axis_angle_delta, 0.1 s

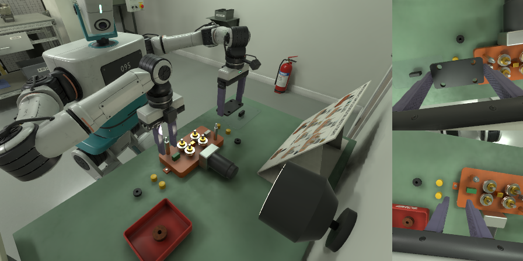R 401 -142 131, 0 1 -100, 29 96 1, 38. L 509 151 146, 1 0 -100, -29 -96 0, 111. Base. Camera 692 -508 575, -35 69 -64, 89 45 -1

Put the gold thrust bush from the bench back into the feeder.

right position: 0.4 -4.3 -1.0; rotation: -0.92 0.30 -0.26 0.3
left position: -1.5 -2.7 0.1; rotation: -0.47 0.16 -0.87 0.1; gripper: 10.1
base: 0.0 0.0 0.0
